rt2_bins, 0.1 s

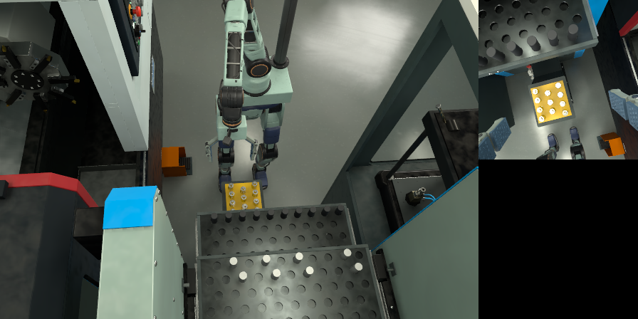R 479 -165 447, 27 -2 -96, -5 -100 1, 137. Base. Camera 1144 -276 1723, -46 10 -88, 13 99 4

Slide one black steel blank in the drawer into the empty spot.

0 123 131 130 128 128 128 1 128 128 128
